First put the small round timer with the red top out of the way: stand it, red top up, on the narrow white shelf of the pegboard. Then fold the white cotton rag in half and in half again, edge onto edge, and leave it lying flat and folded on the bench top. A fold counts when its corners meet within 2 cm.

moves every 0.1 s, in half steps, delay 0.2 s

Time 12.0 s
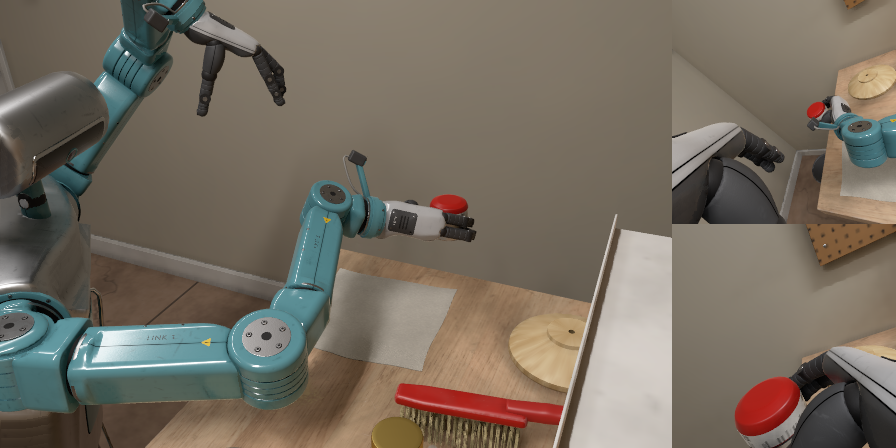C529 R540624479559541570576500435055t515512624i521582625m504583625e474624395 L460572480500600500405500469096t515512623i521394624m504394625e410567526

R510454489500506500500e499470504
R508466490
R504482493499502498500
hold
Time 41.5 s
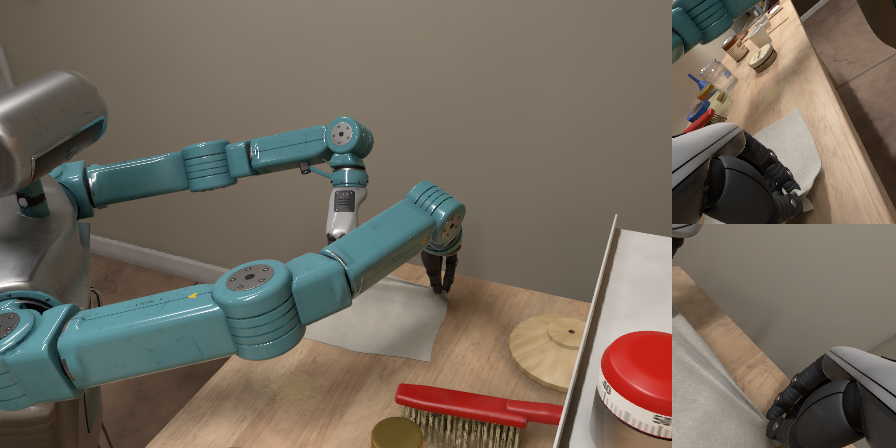C529 R534649466501600502539498592000t515544623i521554624m504552625e472608398 L495648483501600502509497600000t516457623i521444625m504448624e434616524

R494486485506500498500 L493488481505506497500
R494486483505500497500 L491488482505506497500
R493486481505500497500 L491488482508506498500e499482488
R492488479508500498500 L491488482508506498500
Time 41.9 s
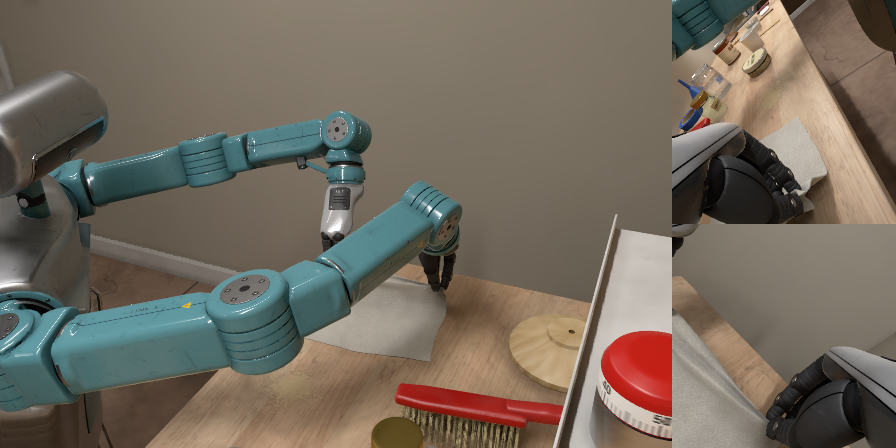C529 R533645462502600506539494592000t515544623i521554624m504552625e472607391 L493645479503600506513493599000t516458623i522444625m504448624e434612522

R492490479508500498500 L491488482508506498500
R491492480508500498500 L491490482506508498500e498482486
R492490477508500498500 L491490482506506498500
R492490477508500498500 L491490482508506498500
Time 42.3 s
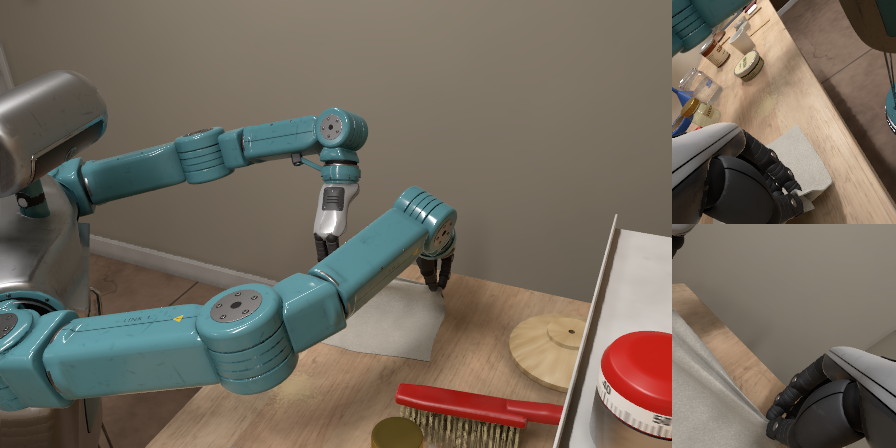C529 R531643459505599511539488591000t515544623i521554624m504552625e471607383 L491642476505599512518488598000t516458623i522444625m504448624e434609519

R493492481505500497500 L491494482506506498500
R494494483505500497500 L492498486504504499500e497486490
R495496487 L494498491504504499500
R498498492502498499500 L496498493
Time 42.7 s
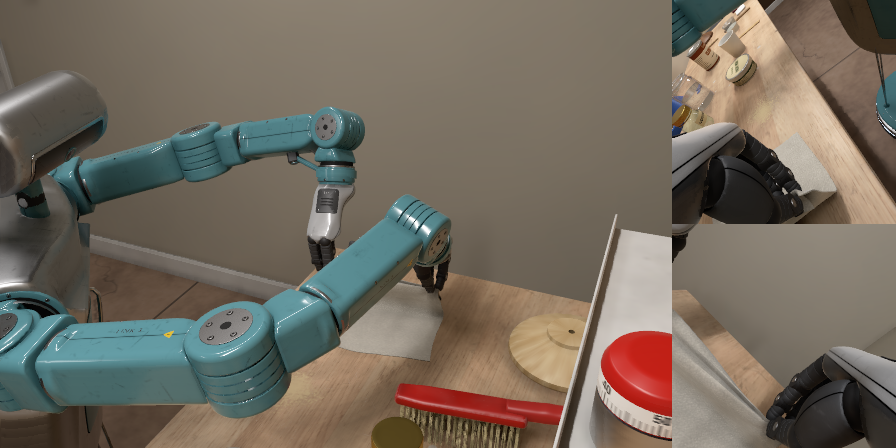C529 R530641454507599516539483591000t515544623i521554624m504552625e469607375 L490641472507598516522483596000t516457623i522445625m504448624e434606516

R501504496
hold
hold
hold
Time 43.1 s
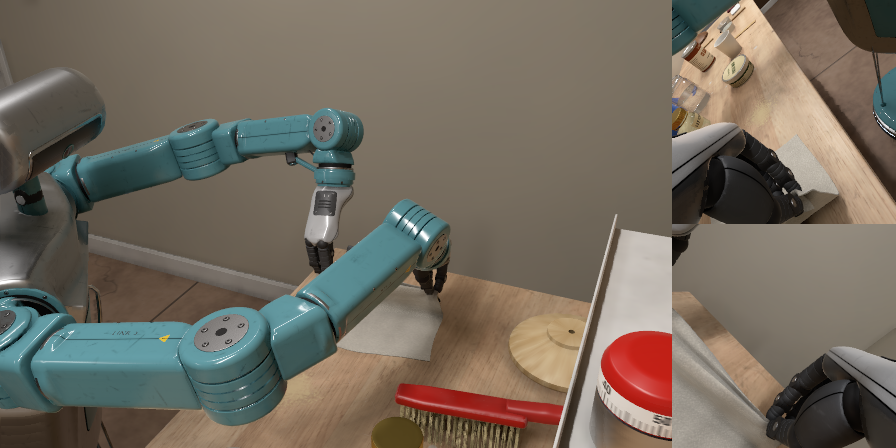C529 R529641453507598517538482591000t515544623i521554624m504552625e468607373 L489640471508598517523482595000t516457623i522445625m504448624e434604515

hold
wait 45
R501500498502500499500 L497500497502500499500
R500502494504500499500 L498502492
R497504490506500498500 L497504488504502501500
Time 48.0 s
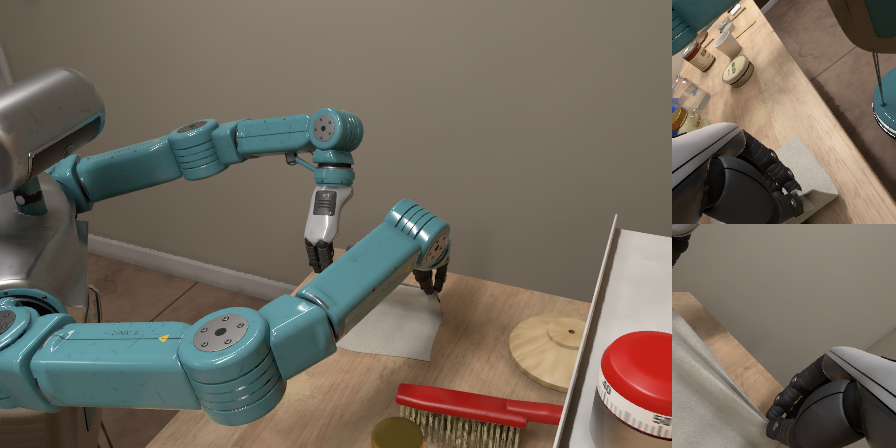C529 R529640453507598517538482591000t515544623i521554624m504552625e468607373 L489640471508598517523481595000t516457623i522445625m504448624e434604515

R497504488506500498500 L494506485504504501500
R495506487507500496500 L493508481506506498500
R494506485507498496500 L493510481506504498500
R495508483507498496500 L492510477506504498500
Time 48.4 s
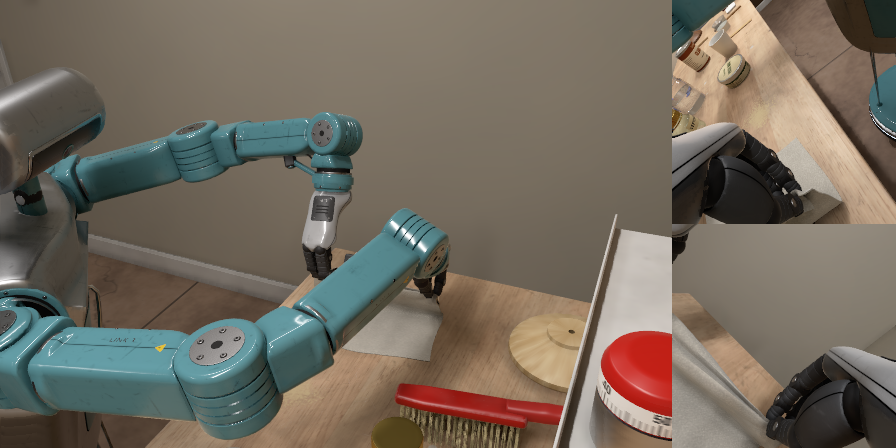C529 R529641451508597521538478590000t515544623i522554624m504552625e467609370 L488641468508598520525479594000t516457623i522445625m504448624e434604513

R496510485507498496500 L492510477504504499500
R494512485508500498500 L492510477504506501500
R494512485510500497500 L492512479506506500500
R494512485509498496500 L494514479506504498500
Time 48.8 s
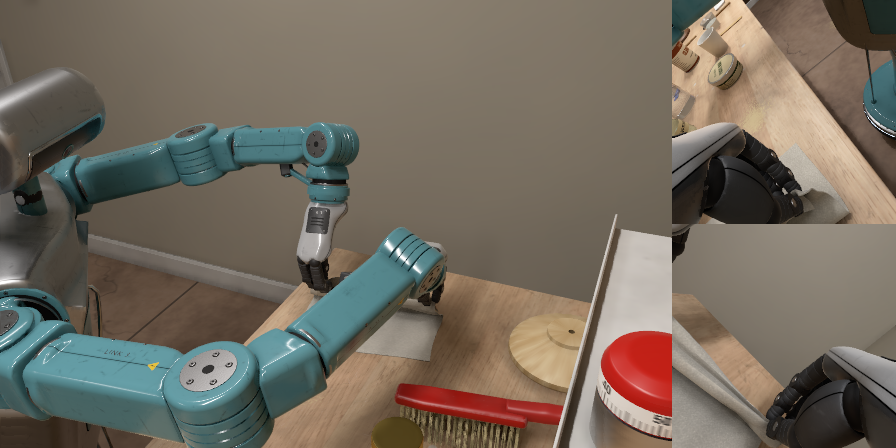C529 R527643448511596526536472589000t515544623i522554624m504552625e466611364 L487643464510597523528475593000t516457623i522445625m504448624e434604510

R494512485507498496500 L495514481504504499500
R494514485507498496500 L493512481504504499500
R494516483507498496500 L493512481506504498500
R492516484507498496500 L493514481506504498500
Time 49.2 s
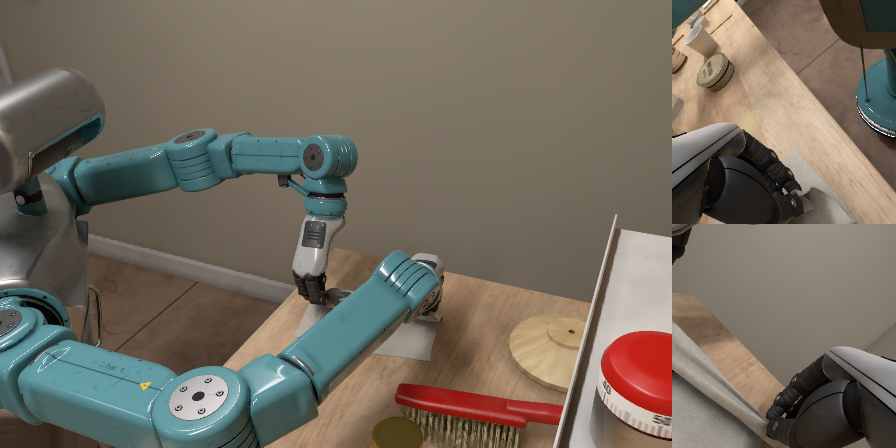C529 R526645445513594532534465587000t515544623i522554624m504552625e463615359 L486646459511596526531472591000t516457623i522445625m504448624e434605506

R492516484507498496500 L493514481504504499500
R494516485507498496500 L494514483504504499500
R495514487505498497500 L492514484
R497512488504498499500 L493510487504502499500
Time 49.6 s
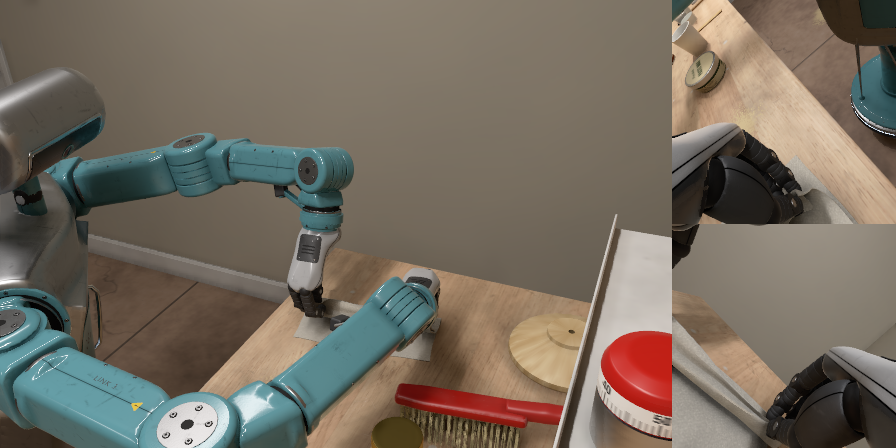C529 R525649442516591537532460586000t515544623i522554624m504553625e461619354 L484649456513595529533468589000t516457623i522445625m504448624e434606503

R499508490504498499500 L496506493
hold
L499502498
hold
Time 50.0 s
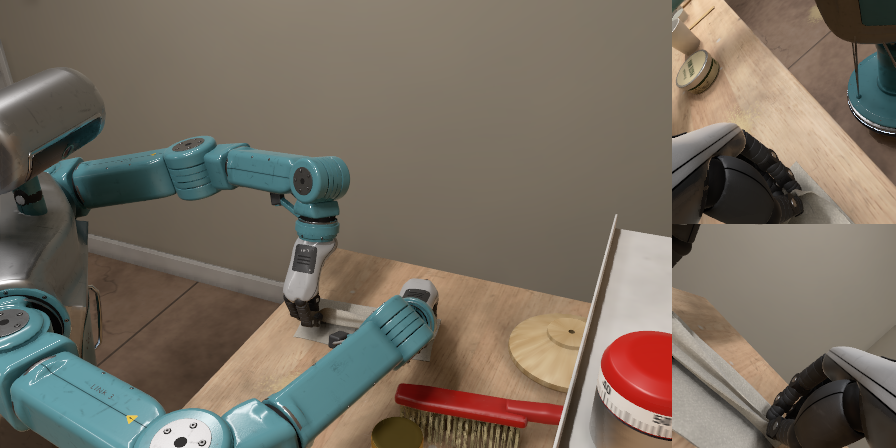C529 R524651440517590540530457585000t515544623i522554624m504553625e459622351 L483651453514594531534466587000t516457623i522445625m504448624e434607501

L500500500
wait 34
R500500500498500501500 L500500500499500502500
R498502499491500504500t504525487i498483492m501493496 L499500496493500504500t503473486i498518491m500505496
R497504495481500507500t502505497i499498498m501505499 L497502490487500505500t501494496i499503498m500494500
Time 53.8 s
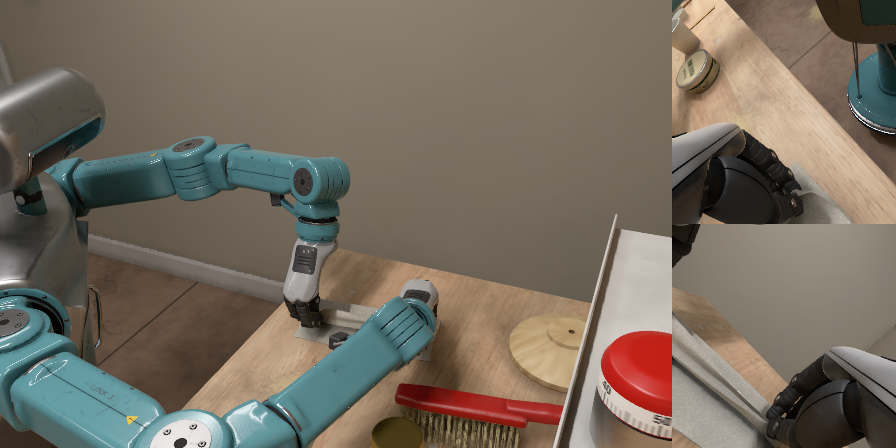C529 R524651440517590540530457585000t515544623i522554624m504553625e459622351 L483651453514594531534466588000t516457623i522445625m504448624e434607501

R498502492477500508500t500482502i500514501m501514500 L497502490483498506500t499516501i499487500m500485501
R499500488476500510500t501475502i501519501m500519501 L497500490481498507500t499523502i500482501m500480502
R497500488476500510500t500474502i501519501m500517501e511468520 L497502490483498506500t500525502i500481501m500483501
R497500488476500510500t500487500i500509500m500509500 L497502488483498506500t500513501i500491501m500491501
